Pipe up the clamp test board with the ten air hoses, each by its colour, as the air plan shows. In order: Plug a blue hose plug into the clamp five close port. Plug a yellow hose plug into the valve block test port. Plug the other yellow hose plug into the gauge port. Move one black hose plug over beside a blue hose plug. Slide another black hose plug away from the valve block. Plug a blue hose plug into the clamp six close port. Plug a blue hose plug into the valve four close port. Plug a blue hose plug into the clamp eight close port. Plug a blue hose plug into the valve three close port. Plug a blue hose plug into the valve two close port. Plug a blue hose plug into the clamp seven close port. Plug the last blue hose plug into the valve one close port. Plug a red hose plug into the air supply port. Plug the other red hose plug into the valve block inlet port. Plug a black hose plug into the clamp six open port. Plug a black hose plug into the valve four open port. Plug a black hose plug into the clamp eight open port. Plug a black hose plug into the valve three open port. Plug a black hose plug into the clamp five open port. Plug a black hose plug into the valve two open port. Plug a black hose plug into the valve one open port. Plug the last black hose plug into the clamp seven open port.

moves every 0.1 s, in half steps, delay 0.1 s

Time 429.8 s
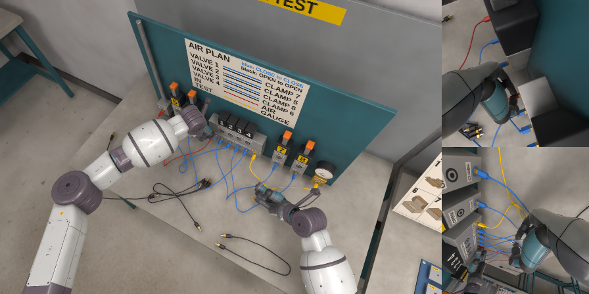C562 R527755340424504565503600498008t524538633i526579636m509554593e583742193 L485771403561579497573443462000t522455633i527430637m509444579e383711320

hold
Lt502489495i502512494
Lt499500500i500501500
Lt500501500i500499500
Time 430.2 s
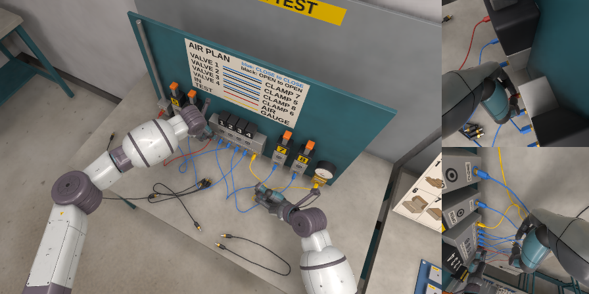C562 R527755340424504565503600498008t524538633i526579636m509554593e583742193 L485771403561579497573443462000t522455633i527429637m509444579e383711320

hold
Lt500501500i500499500
Lt500502500i500499500
Lt500506500i499495499m500500501
Lt501507500i499491499m500501506
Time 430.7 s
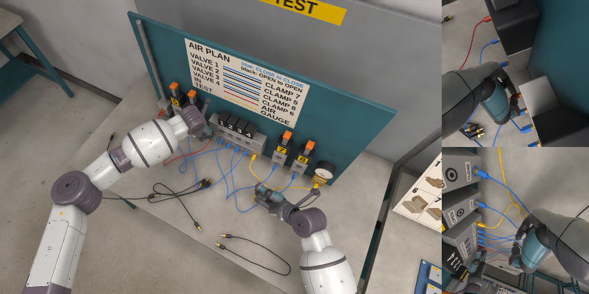C562 R527755340424504565503600498008t524538633i526579636m509554593e583742192 L485771403561579497573443461003t522458633i527426637m509444579e383711320

Lt501505500i499492498m500500507
Lt502501500i500497499m500500507
Lt501500500i500501500m499500507
Lm499501506
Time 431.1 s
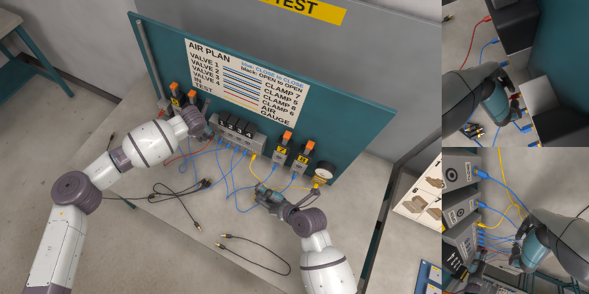C562 R527755340424504565503600498008t524538633i526579636m509554593e583742193 L485771403561579497573443461010t524462633i526420635m509444588e383711320

Lm500501505
Lm500500502
Lm500500502
Lm500500501
hold
L495496498
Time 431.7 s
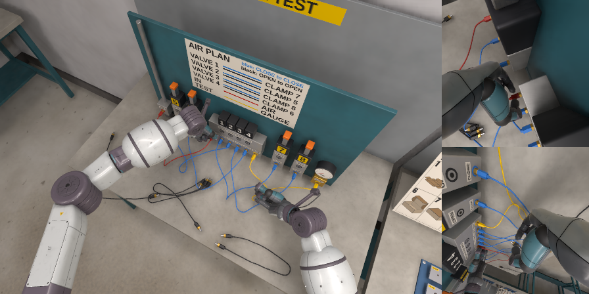C562 R527755340424504565503600498008t524538633i526579636m509554593e583742193 L485771403561579497573443461009t524463633i526421636m508445593e383711320

L489488497
L480480493
L472474486
L465472478
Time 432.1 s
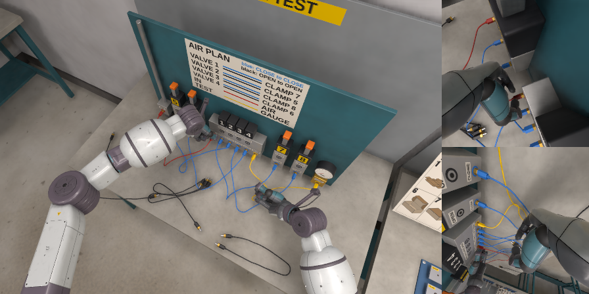C562 R527755340424504565503600498008t524538633i526579636m509554593e583742193 L482769402561579497573443462009t524463633i526421636m509445593e378710320

L462474473
R500500500 L470482476e459488496
L486492487
hold
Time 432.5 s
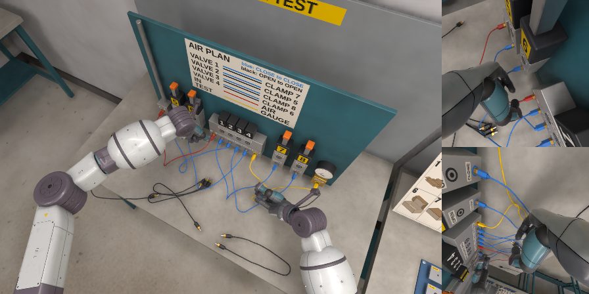C562 R527755340424504565503600498008t524538633i526579636m509554593e583742193 L475764397561579497573443461009t524463633i526421636m509445593e370708319

L503500501
hold
R502498499 L493494492500504500500
R503498498 L482486476502512503500
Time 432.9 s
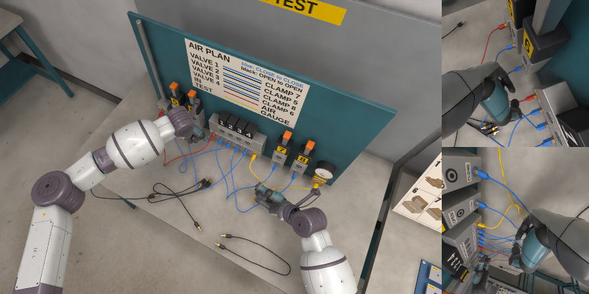C562 R527755340424504565503600498008t524538633i526579636m509554593e583742192 L475764397561579497573443461009t524463633i526421636m509445593e369708319

R507496496 L470478459504520507500
R510494494 L463472447505526509500
R512494493 L462472441505530509500
R514494492 L461474439506532510500e438480484
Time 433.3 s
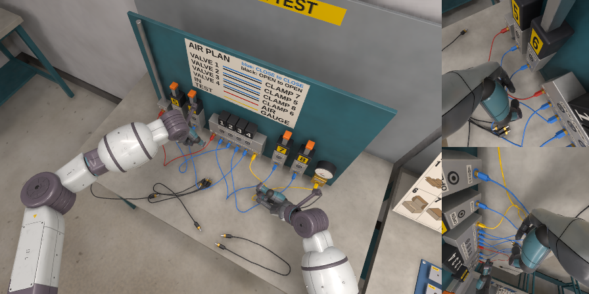C562 R529754339424504565503600498008t524538633i526579636m509554593e584741191 L469759388556582491569448449009t524463633i526421636m509445593e359706317

R511494491 L463476443506532510500
R513492490 L467476445506532510500
R511494491 L471482448505530509500
R514496492 L475490452505530509500
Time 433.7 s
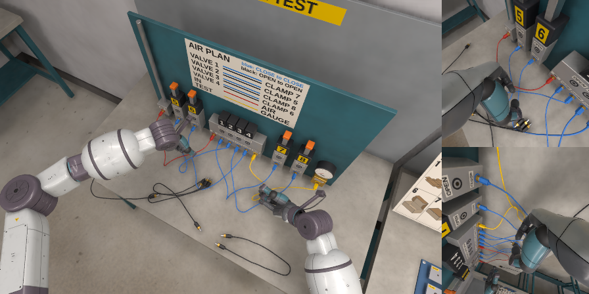C562 R531752337424504565503600498008t524538633i526579636m509554593e585741189 L461755376547587484559456432009t524463633i526421636m509445593e348703314

R512496493 L480498456507532508500e462490485
R510496494 L485500458509532504500
R510496494 L488500459509532500500
R512496493 L490502458510532497500
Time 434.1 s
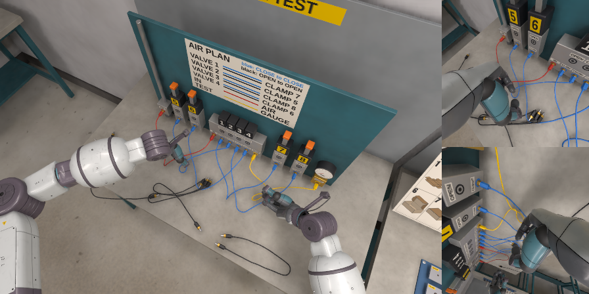C562 R534752336424504565503600498008t524538633i526579636m509554593e586740188 L457754367539590480544463418009t524463633i526421636m509445593e340702310

R513492495 L493504458510532497500
R512492493 L497504458511530499500
R514494492 L502506460511530499500
R514494492 L506510458510532497500
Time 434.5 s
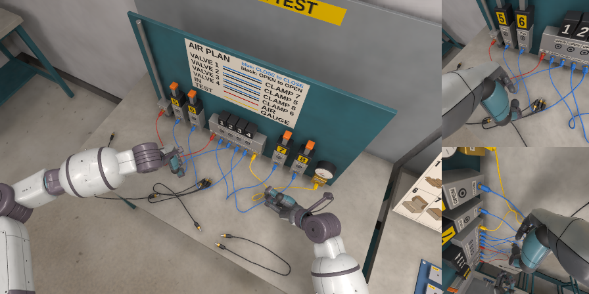C562 R536750334424504565503600498008t524538633i526579636m509554593e587739186 L456755358536591479525469408009t524463633i526421636m509445593e333703307

R514494492 L509512458510532497500
R512492493 L509514458510530497500e477498488
R512494493e508492493 L511514459511530499500
R512496493499500503500 L512516461511530499500
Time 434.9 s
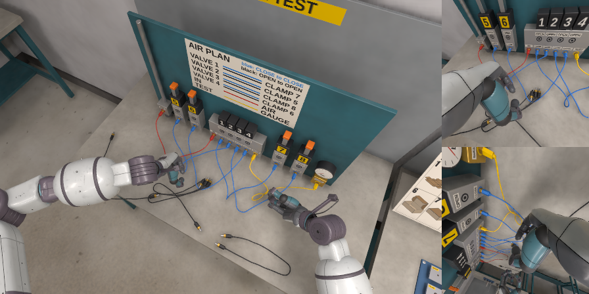C562 R539749333424504565503600498008t524538633i526579636m509554593e588739185 L458757349532592478503476403009t524463633i526421636m509445593e328703304

R514492492 L515514462510532497500
R511498491 L511520459508532498500
R512494493 L510516460510532497500
R512496493 L509518458511530499500
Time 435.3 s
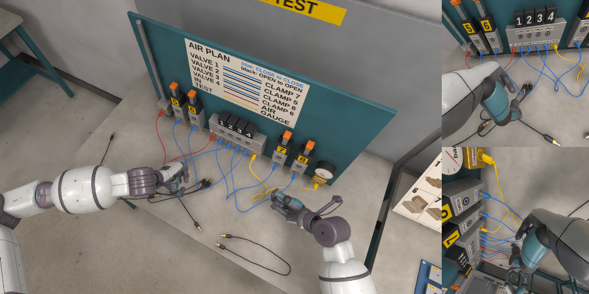C562 R541748331424503565502600498008t524538633i526579636m509554593e589738183 L460760341528594478481483403009t524463633i526421636m509445593e325704302

R514496492 L510518457511530499500
R514496492 L512518456510530497500
R514496492 L512520456509532495500
R511494491 L509524456509532495500
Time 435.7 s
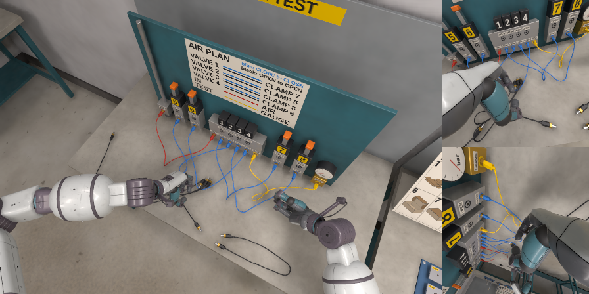C562 R544747330424503565502600498008t524538633i526579636m509554593e590737181 L462764332525595480460491409009t524463633i526421636m509445593e323706300

R508494491 L508530457506532494500
R510494490 L508538457506532494500
R511496491 L510540457505530493500
R510496494 L510542460503526494500e494508494
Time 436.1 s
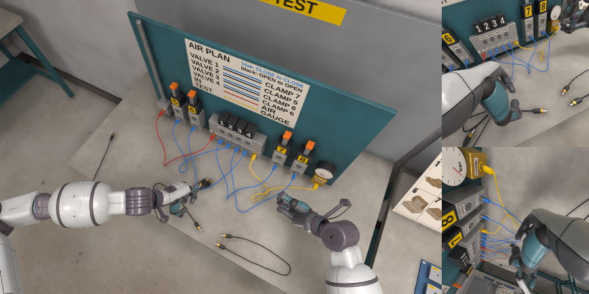C562 R546746328424503565502600498008t524538633i526579636m509554593e590737179 L464771324523595480440498420009t524463633i526421636m509445593e320709298

R508496498 L508536470502522495500
R508496498 L507528480503516496500
L504518486501510497500
hold
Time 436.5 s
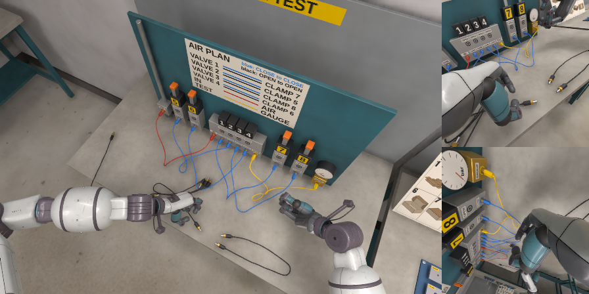C562 R548745327424503565502600498008t524538633i526579636m509554593e591736179 L466778318523595479430501429009t524463633i526421636m509445593e320710298

hold
L501500502500500500500
hold
L502500499
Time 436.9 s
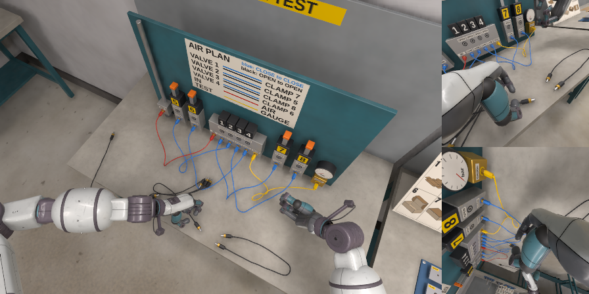C562 R548745327424503565502600498008t524538633i526579636m509554593e591736179 L466778317523595478429501430009t524463633i526421636m509445593e320710298

L503500498 B500501500
L505500497 B500503500
L507500496 B500504500
L509500495 B500505500
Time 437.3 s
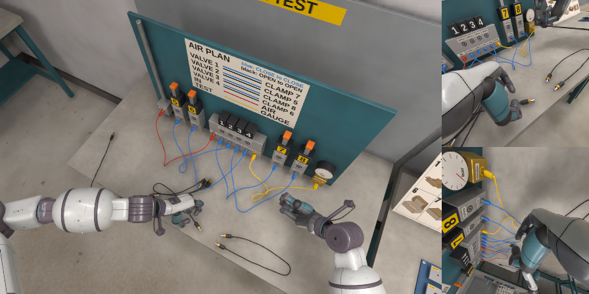C562 R548745327424503565502600498008t524538633i526579636m509554593e590736179 L466778317523595478429501430009t524463633i526421636m509445593e320710299

L510500494 B500506500
L514500492 B500508500
L516500491 B500509501
L517500490 B500510501
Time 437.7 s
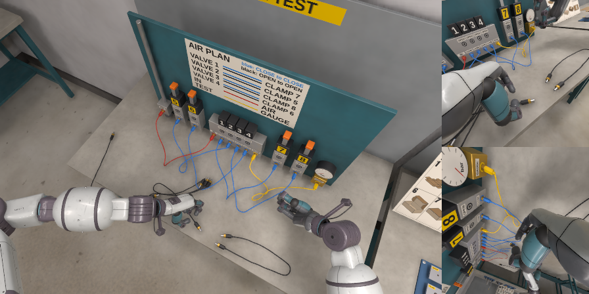C562 R545745329424503565502600498008t524538633i526579636m509554593e587736181 L466778317523595478429501430009t524463633i526421636m509445593e320711302

L519500489 B500511501
L521500488 B500512500
L523500487 B500513500
L524500486 B500514500
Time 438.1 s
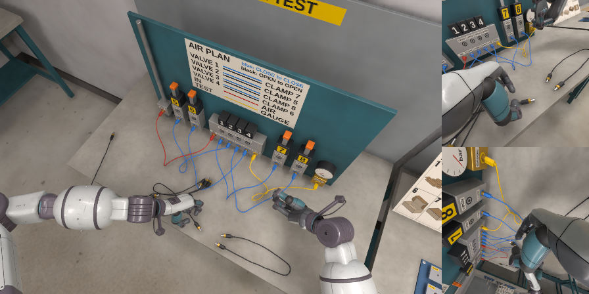C562 R541745331424503565502600498008t524538633i526579636m509554593e583736183 L466778317523595478429501430009t524463633i526421636m509445593e319713306

L528500484e525504516 B500515501
L529500486 B500516501
L530500483 B500517501
L530500483 B500517500
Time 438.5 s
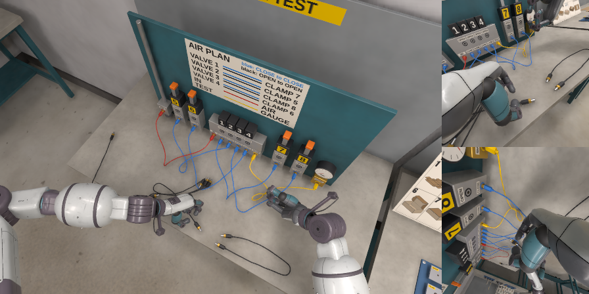C562 R535745334424503565502600498008t524538633i526579636m509554593e577736187 L466778317523595478429501429009t524463633i526421636m509445593e319715312

L530500483 B500517500
L531500482 B500517501
L533500481 B500518501
R500500500 L533500481 B500518501
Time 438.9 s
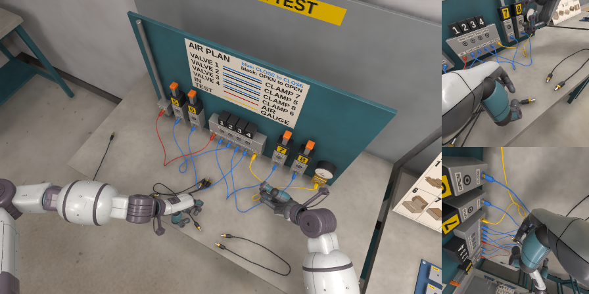C562 R529745338424503565502600498008t524538633i526579636m509554593e571736191 L466778317523595478429501429009t524463633i526421636m509445593e319717318

L531500483e534504516 B500518500
L531500483500502500500 B499518501
L534500483 B499518501
L531500483 B500518501
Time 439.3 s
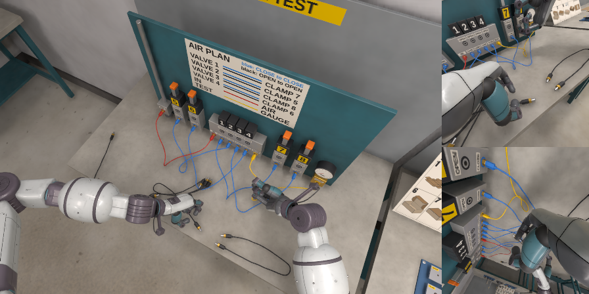C562 R522745342424503565502600498008t524538633i526579636m509554593e565736194 L466778317523595478429501430009t524463633i526421636m509445593e319719324

L530500484 B500518500
L530500484 B500517500
L530500484 B500516500
L530500484 B500515501
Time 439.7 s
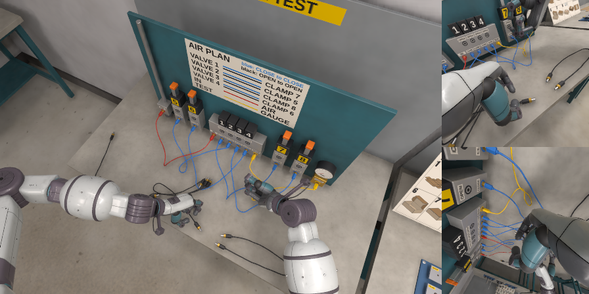C562 R515745345424503565502600498008t524538633i526579636m509554593e559736198 L465778317523595478429501430009t524463633i526421636m509445593e319721330

L529500486 B500515501
L526500485e530502509 B500515501
L523500487 B500514500
L521500488 B500512500
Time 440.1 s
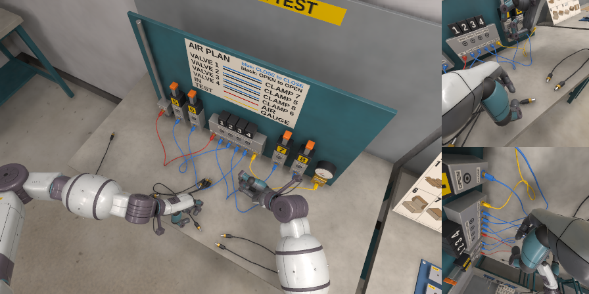C562 R510745349424503564502600498008t524538633i526579636m509554593e553736201 L465778318523595478429501430009t524463633i526421636m509445593e320722334

L521500488 B500511500
L519498489 B500510501
L518500490 B500509501
L512500493 B500508500
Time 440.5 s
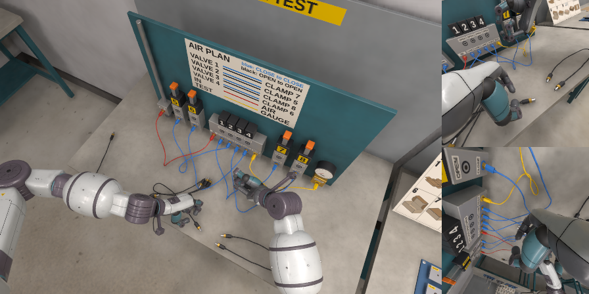C562 R506745351423503564502600498008t524538633i526579636m509554593e550736203 L465778317523595478429501430009t524463633i526421636m509445593e320724337

L512500493 B500507500
L511500494 B500506500
L509500495 B500504500
L505500497 B500503500
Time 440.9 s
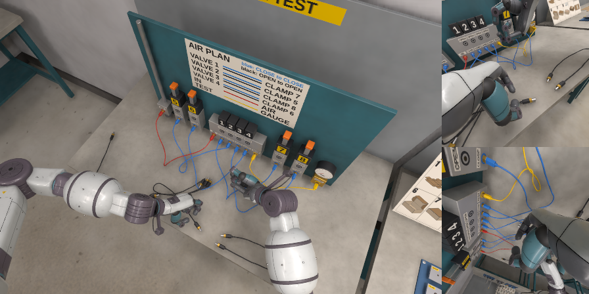C562 R503745352423503564502600498008t524538633i526579636m509554593e547736205 L465778318523595478429501430009t524463633i526421636m509445593e320724338

hold
hold
hold
L510514492
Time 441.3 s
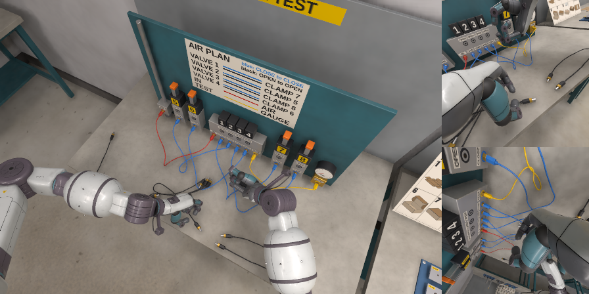C562 R503745353423503564502600498008t524538633i526579636m509554593e547736205 L465778318523595478429501429009t524463633i526421636m509445593e320724338

L518528483
L522538477503500501500
L520534478
L513532486502498499500
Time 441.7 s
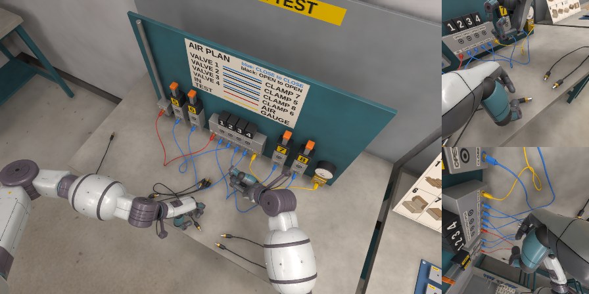C562 R503745353423503564502600498008t524538633i526579636m509554593e547736205 L468783314523595479429502430009t524463633i526421636m509445593e325730338

L506528494
L500522500e501506497
L498516501
hold
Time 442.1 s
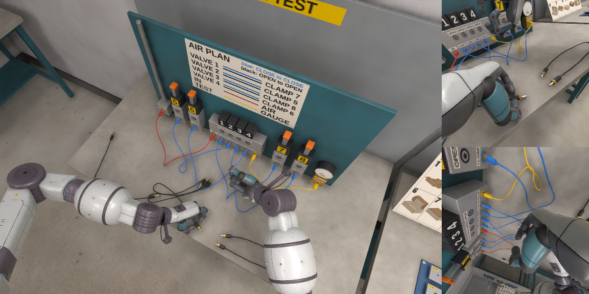C562 R503745353423503564502600498008t524538633i526579636m509554593e547736205 L470789313524595480430502429009t524463633i526421636m509445593e326732337

hold
hold
Lt500499500i500502500
Lt500496500i501505500
Li501505500
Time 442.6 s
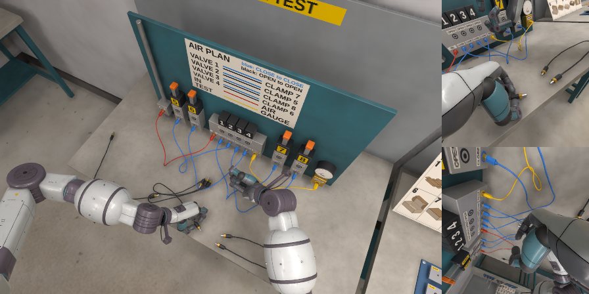C562 R503745352423503564502600498008t524538633i526579636m509554593e547736205 L470789313524595480430502429007t524461633i526423636m509445593e326732337

Lt500496500i501505500
Lt500497500i500505500
Li500505500
Lt500501500i500501499
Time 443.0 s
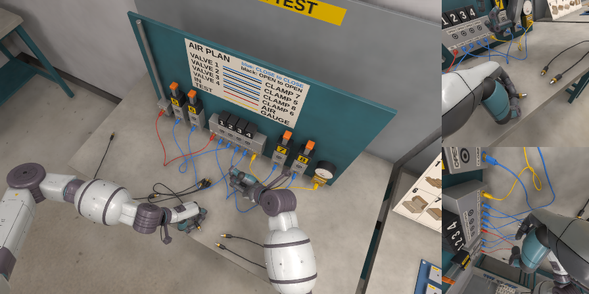C562 R503745352423503564502600498008t524538633i526579636m509554593e547736205 L470789313524595480430502429001t524458633i527428636m509445593e326732337

Lt501499499i501502498m500500498
Lt501498498i501503498m500501496
Lt501496499i501504499
Lt500497499i500503499m500500496
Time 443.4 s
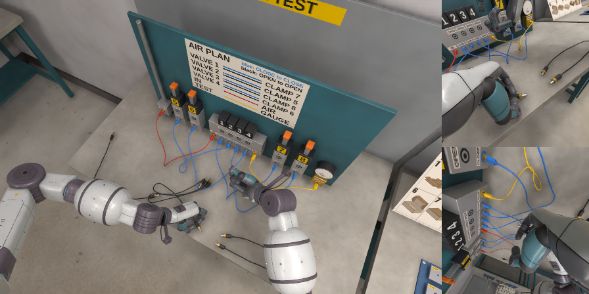C562 R503745352423503564502600498008t524538633i526579636m509554593e547736205 L469789313524595480430502429000t524458633i528429635m509446590e326732337

Li500503499m500500496
L500494500t500496499m500500496
L500486500m500500496
L500480500m500500496
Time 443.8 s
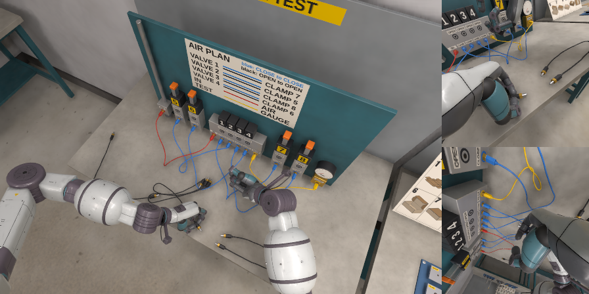C562 R503745352423503564502600498008t524538633i526579636m509554593e547736205 L470788313524595480430502429000t524457633i527429635m509446585e326732337

L500480500
L500480500t500498499m500499499
L499480498m500499501
L500480500m500500502
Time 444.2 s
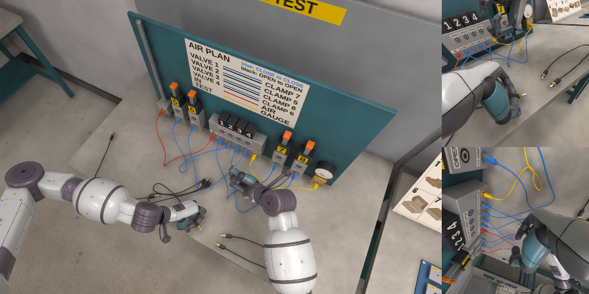C562 R503745352423503564502600498008t524538633i526579636m509554593e547736205 L469784313524595480430502429000t524457633i527429635m509445582e326730338

L500482500i500502499m500500502
L501488502
hold
hold
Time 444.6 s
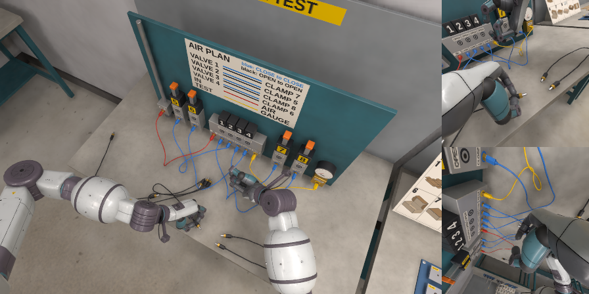C562 R503745352423503564502600498008t524538633i526579636m509554593e547736205 L469781313524595480430502429000t524457633i527429635m509445584e326729338

hold
L501484513498496501500t500497499i501503499
L500466530499492503500t500496498i501504498m500500499e502474508
L498448547497486504500m500500497
L496438555497484504500
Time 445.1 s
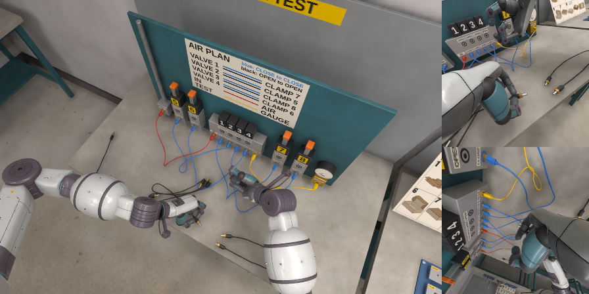C562 R503745352423503564502600498008t524538633i526579636m509554593e547736205 L469775319524595480434501425000t524457633i527430635m509445583e326725340

L491436562496482505500m500499497e494458510
L487436564497482504500
L482442562496480505500
L474444560496480505500e484462504
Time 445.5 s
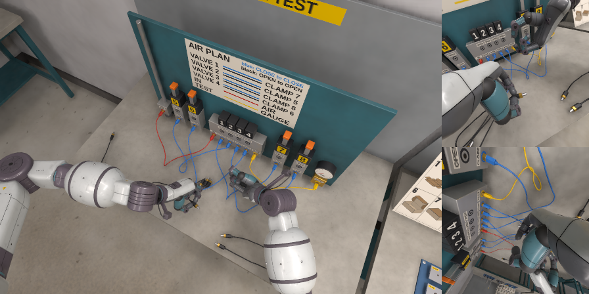C562 R503745352423503564502600498008t524538633i526579636m509554593e547736205 L467763331524595480444497417000t524457633i527430635m509444580e324717341

L466448562496478505500
L458452560497476504500
L449456557497476504500e464470497
L441460555496476502500
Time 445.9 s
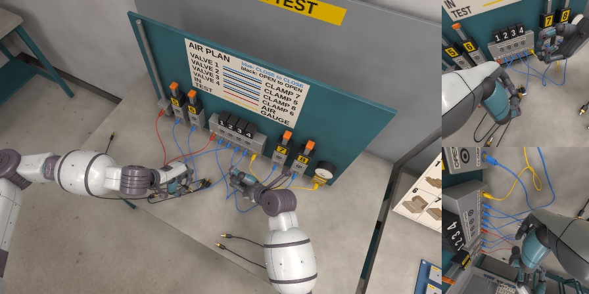C562 R503745352423503564502600498008t524538633i526579636m509554593e547736205 L459753343525595481458493409000t524457633i527430635m509444580e319711341

L437462555495476503500
L435464556495476503500e456476490
L435468556496476502500
L432472555497476504500m500500499
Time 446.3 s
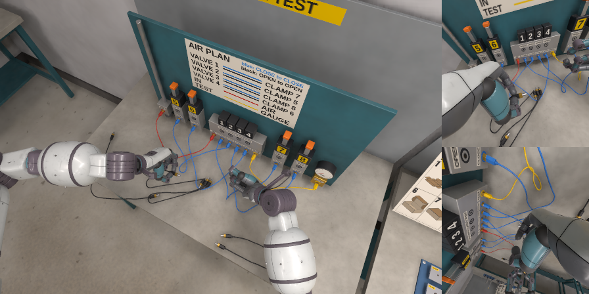C562 R503745352423503564502600498008t524538633i526579636m509554593e547737205 L446746355527595483474490404000t524457633i527430635m509444580e308706339

L432474555496478502500e455480484
L431476556496478502500
L431480556496476502500
L431486556495476503500
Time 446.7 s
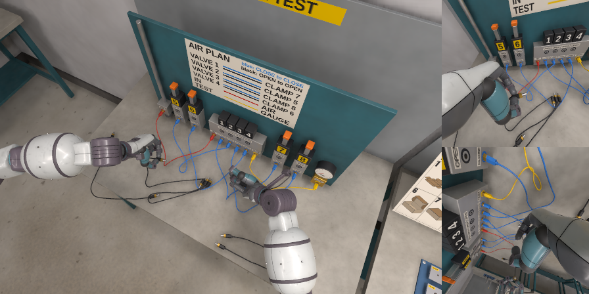C562 R503745352423503564502600498008t524538633i526579636m509554593e547736205 L432741366529595485490487401000t524457633i527430635m509444579e299703335

L428490556495476503500e459486484
L423494551496476502500
L418496542496476502500
L415496535496478500500
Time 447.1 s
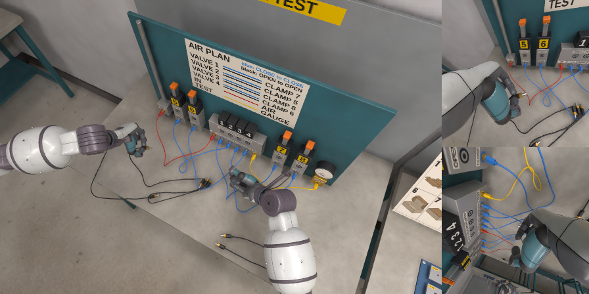C562 R503745353423503564502600498008t524538633i526579636m509554593e547737205 L416739377530594486507483402000t524457633i527430635m509444579e290701331

L412500527496480500500e443490467
L410502522496480502500
L411502517496480502500
L410506511496480500500
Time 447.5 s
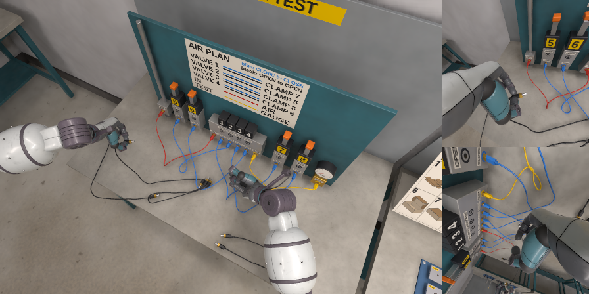C562 R503745352423503564502600498008t524538633i526579636m509554593e547736205 L398739382532594488522481404000t524457633i527430635m509444579e278700324

L410504506496480500500
L410504502496482500500
L419506501496484500500e449488457
L431508499496486500500
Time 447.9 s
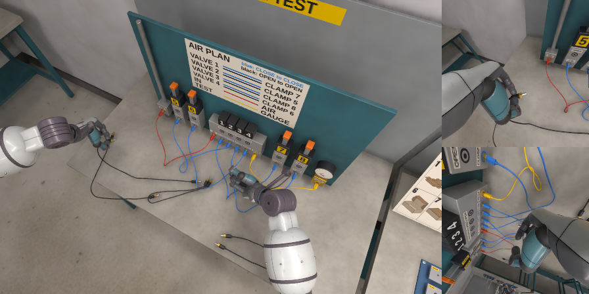C562 R503745352423503564502600498008t524538633i526579636m509554593e547736205 L380740383534593490534478409000t524457633i527430635m509444579e266699315

L450508500498490501500
L465508499498492501500
L481504499
hold
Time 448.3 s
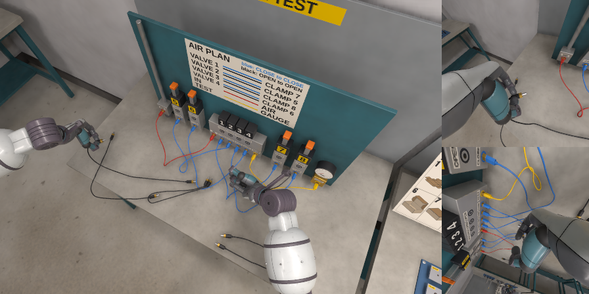C562 R503745352423503564502600498008t524538633i526579636m509554593e547736205 L372742383535593491539476411000t524457633i527430635m509444579e261698310

L500500500
hold
L496500502
L480498504500498500500t501496498
L457498510498496501500i501505498
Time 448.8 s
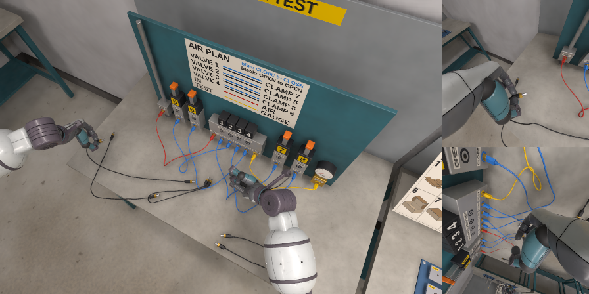C562 R503745352423503564502600498008t524538633i526579636m509554593e547736205 L372742383535593491539476411000t524457633i527430635m509444579e261697309

L433498516498494501500
L419500524500494500500
L411502528499492498500m500500499
L411504528499492498500
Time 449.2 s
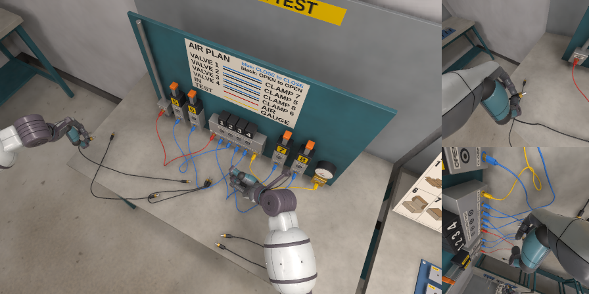C562 R503745352423503564502600498008t524538633i526579636m509554593e547736205 L358742387535593491543476413000t525457633i528430636m509444579e254696302

L412504530497492499500
L414502531498490501500
L414496534498488501500
L414492538500486500500
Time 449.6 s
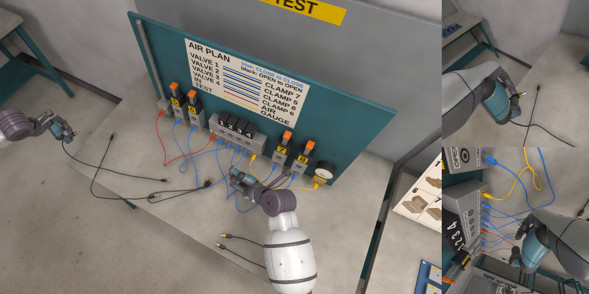C562 R503745352423503564502600498008t524538633i526579636m509554593e547736205 L340742393536593492548474416000t525457633i528430636m509444578e248694295

L417492543497482499500
L431496545496478497500
L473498542494474497500t500496498
L519498540494472497500t500495498
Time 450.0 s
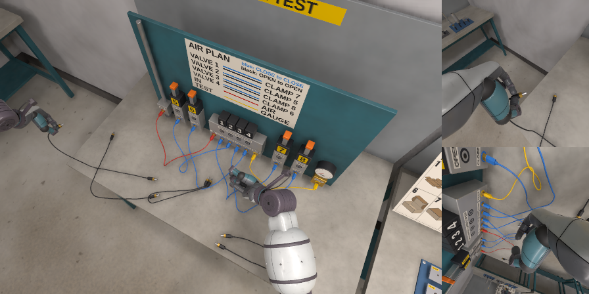C562 R502745352423503564502600498008t524538633i526579636m509554593e547736205 L324741402539592495559471424000t525457633i528430636m509444578e248694294

L559498541494474497500e550510566
L577500545495478498500t500494498i501506497
L584500545495482498500t500493497i501507496
L583504543494484497500t500492497i501508496
